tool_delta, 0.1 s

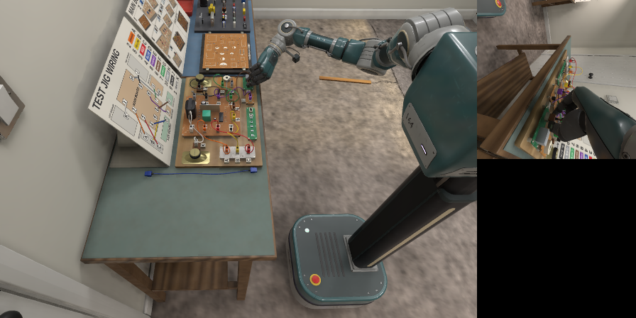R 52 724 867, -76 65 -3, 1 -4 -100, 3, tips 16 34 124, 16 59 126, 7 45 63, -10 43 56, -22 42 51. Base. Camera 1550, 1 82 57, 100 -1 0

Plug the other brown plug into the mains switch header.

R500500499500500500497t500504499i501495499r500500500l500500500 B500500500
